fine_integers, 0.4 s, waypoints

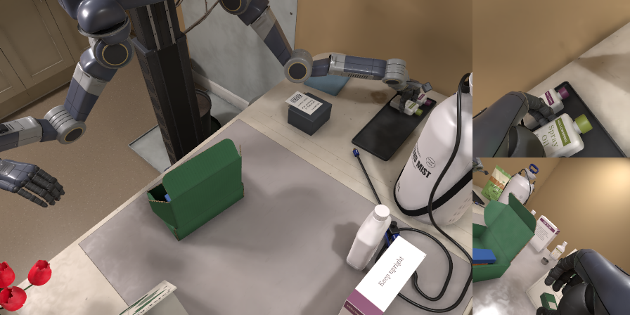R 275 -521 1001, 37 29 -88, 70 55 47, 31, tips 15 24 125, 21 70 126, 4 69 125, -13 70 121, -28 72 109. L 512 641 789, 11 7 -99, 14 -99 -5, 47, tips 15 -16 124, 24 -77 125, 6 -77 125, -10 -42 56, -22 -42 51. Base. Camera 981 -417 1719, -55 34 -76, 59 81 -6
27459,-52118,100054,12508,25717,6388,3056,1494,2406,12467,2107,6991,12572,398,6933,12548,-1278,6986,12132,-2805,7151,10913,51153,64095,78938,-30667,-2056,-1781,4673,1509,-1556,12416,2362,-7721,12543,579,-7735,12533,-1017,-4236,5585,-2182,-4155,5104,0,0,0

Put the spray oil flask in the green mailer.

27438,-52146,100050,12507,25710,6408,3082,1492,2415,12468,2108,7019,12570,400,6938,12545,-1281,6990,12130,-2818,7164,10914,50533,61364,86473,-30730,-1264,-1823,3222,1643,-3734,12011,2272,-6684,12402,550,-6627,12279,-1015,-4343,5550,-2141,-4153,5092,-2,4,2
